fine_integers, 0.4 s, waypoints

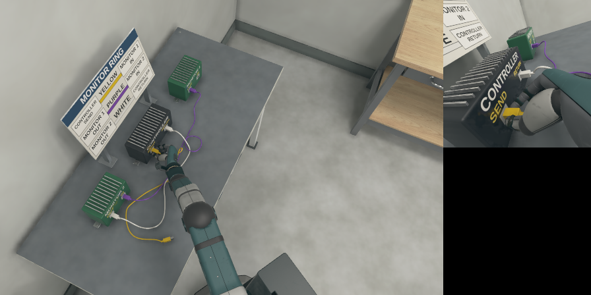R -71 -773 50, 43 -76 -49, -89 -46 -6, 3, tips 13 34 124, 16 60 126, 7 45 63. Base. Camera 136 -66 1454, -28 -36 -89, -83 56 3
-7113,-77302,5028,20001,-12624,12124,344,1270,3424,12404,1593,6034,12593,675,4501,6265,0,0,0

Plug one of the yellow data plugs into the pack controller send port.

-7082,-77097,5011,20001,-12644,12142,1258,1326,2631,12407,1597,6850,12564,674,4455,6515,-8,0,-8
